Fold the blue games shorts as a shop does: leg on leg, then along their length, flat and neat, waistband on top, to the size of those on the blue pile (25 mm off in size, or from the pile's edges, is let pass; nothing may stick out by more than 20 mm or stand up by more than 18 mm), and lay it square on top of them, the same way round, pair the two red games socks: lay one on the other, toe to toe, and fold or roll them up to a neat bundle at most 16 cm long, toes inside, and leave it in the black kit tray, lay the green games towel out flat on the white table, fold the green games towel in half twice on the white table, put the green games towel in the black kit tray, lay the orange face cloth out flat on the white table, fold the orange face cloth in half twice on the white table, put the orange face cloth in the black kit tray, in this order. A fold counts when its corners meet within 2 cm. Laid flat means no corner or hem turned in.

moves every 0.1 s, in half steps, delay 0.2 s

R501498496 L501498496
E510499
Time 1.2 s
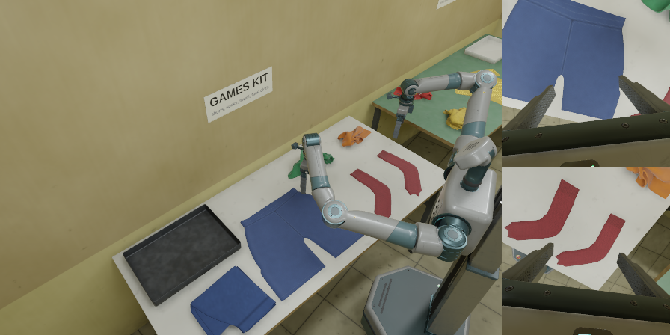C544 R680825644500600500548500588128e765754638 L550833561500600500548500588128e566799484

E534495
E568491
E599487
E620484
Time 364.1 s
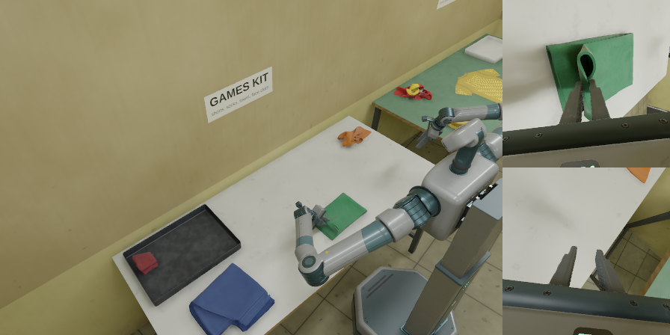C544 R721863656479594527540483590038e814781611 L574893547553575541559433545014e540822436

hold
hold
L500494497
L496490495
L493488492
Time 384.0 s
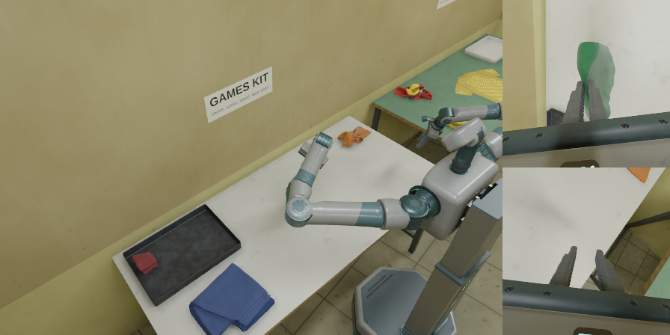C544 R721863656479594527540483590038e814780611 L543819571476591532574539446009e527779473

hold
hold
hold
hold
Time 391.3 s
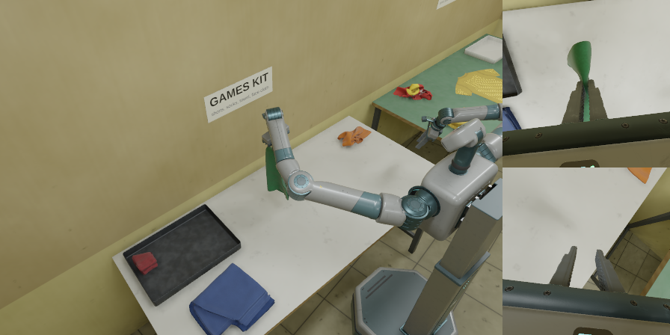C544 R720863656479594527540483590038e813780610 L513806585506599514579487560009e531771499

B500536501
B500542501
L501498496 B500547500
B500552500
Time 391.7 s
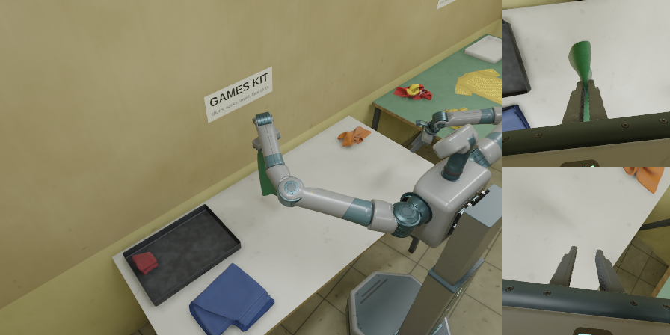C544 R708863647479594527540483590038e803781603 L501806576507599514579486560009e521771492

B500557501
B499561501
B499564501
B500567501
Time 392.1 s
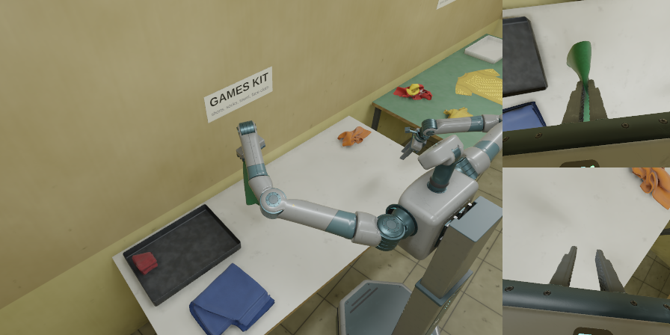C544 R689863633479594527540483590038e785780589 L483806562507599514579486560009e503771478

B500569501
B500571501
B500572501
B500571501
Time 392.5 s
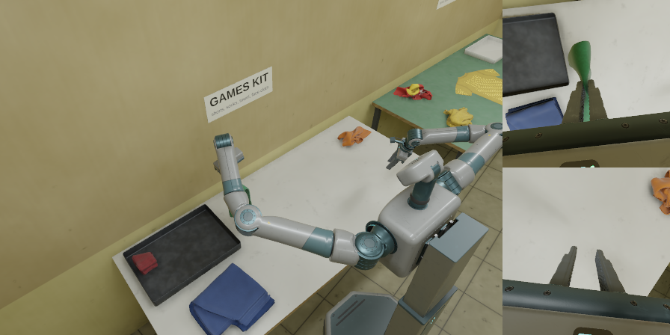C544 R662863612479594527540483590038e755780567 L455806540507599514579486560009e474771455

B499570502
B499569502
B500567501
B500563500
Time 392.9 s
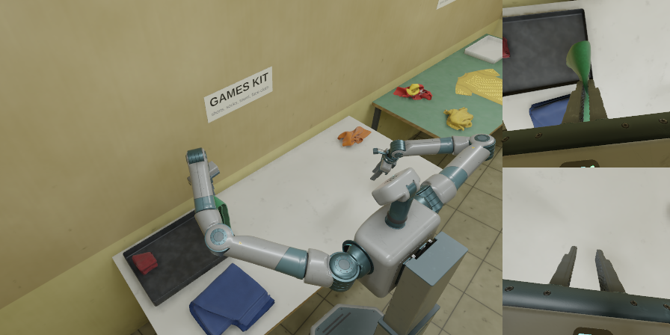C544 R639863595479594527539483590038e736780553 L433806522507599514578486560009e455771440

B500560501
B500556501
B500551501
B500546501
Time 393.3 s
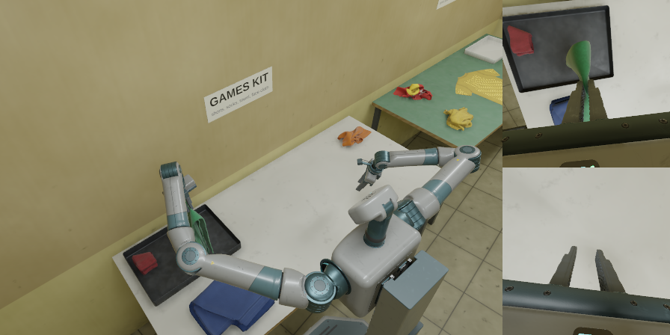C544 R614863576479594527539483590038e708780532 L408807503507599514578486561009e428771418

B500540501
B500534500
B500527500
B500520500
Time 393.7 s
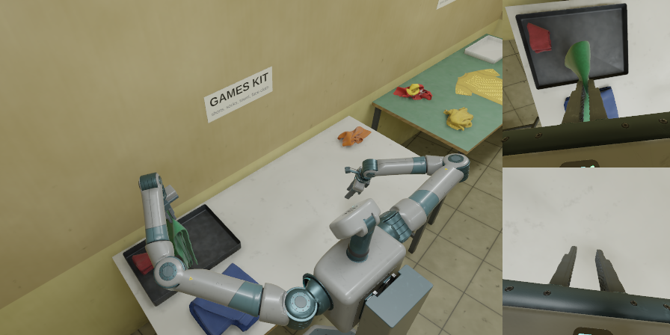C544 R601863566479594527539483590038e696780523 L395807492507599514578486561009e416771409

B500513500
B500507500
hold
hold
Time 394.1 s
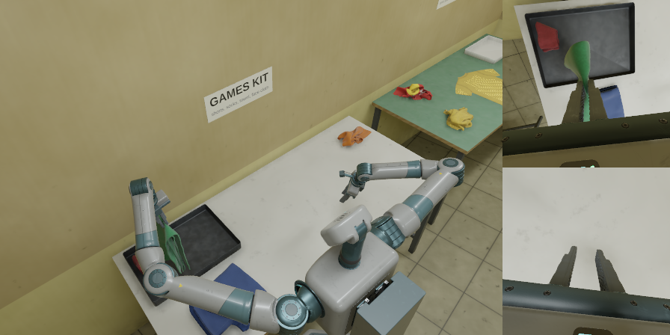C544 R595863561479594527539483590038e689780518 L389807488507599514578486561009e409771403

hold
hold
hold
hold
